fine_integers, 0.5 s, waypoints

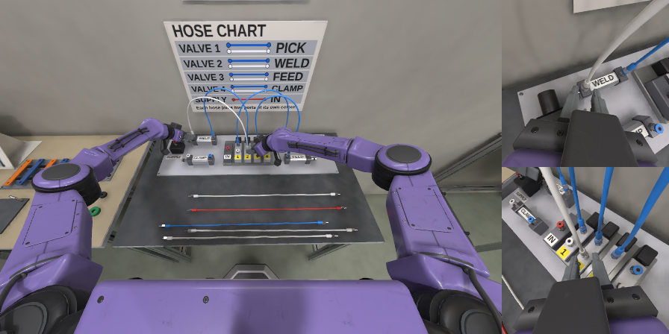R 650 -1 93, 43 54 -73, 79 -62 0, 26. L 747 316 86, 60 -35 -72, -50 -86 0, 26. Base. Head 0 54. Camera 124 0 685, 58 0 -81, 0 -100 0
65047,-148,9292,-23831,-11602,-9517,2617,74729,31574,8618,26513,-7171,10645,2608,0,0,0,14,9495

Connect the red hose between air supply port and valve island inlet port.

57374,-10798,11675,-25273,-16052,-3167,2617,60674,35513,11169,27425,-12548,3461,2608,5,-1,1,-13,9479
